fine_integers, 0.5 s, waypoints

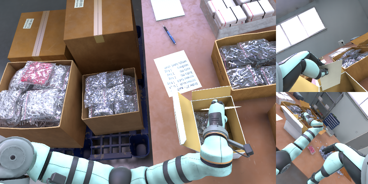R 397 79 350, 0 0 -100, 100 0 0, 81, tips 13 -10 103, 18 89 104, 3 89 105. L 696 366 218, 34 51 -79, 10 -86 -50, 0, tips 13 -33 104, 18 -41 105, 4 -41 105. Camera 501 58 941, -7 48 -88, 99 -5 -11
39725,7901,34980,-22189,-22220,39,8060,1260,-1024,10333,1784,8897,10429,338,8945,10526,69560,36630,21807,-25538,-39,-4923,0,1303,-3284,10421,1798,-4050,10499,389,-4144,10497

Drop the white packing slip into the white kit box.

39735,7892,34976,-22192,-22224,28,8060,1259,-1023,10334,1785,8896,10429,337,8945,10527,69448,37053,14050,-25930,-129,-4902,0,1547,-4587,9918,1674,-3240,10165,406,-3665,10228
